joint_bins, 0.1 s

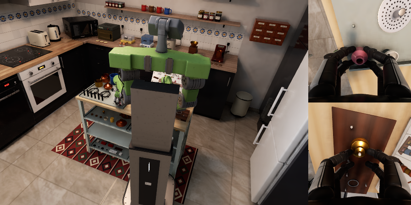R joints -24 8 23 73 133 131 157, 477 -7 64, 0 0 -100, 100 -1 0, 31, tips 18 -23 146, 18 24 147, -18 22 146, -18 -22 146. L joints 29 -6 44 57 140 117 -89, 439 407 29, 0 0 -100, 94 -35 0, 16, tips 19 16 146, 18 -17 146, -18 -17 146, -18 17 146. Torso joints 818. Base. Camera -989 -100 1109, 81 10 -58, 17 -98 6

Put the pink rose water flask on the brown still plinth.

128 129 130 123 129 125 92 63 128 128 128 128 128 128 128 129 129 128 127 129 128 128 128 128 128 128 128 3 128 128 128 128 128 128 128 128 128 128 128 128 128 128 128 128
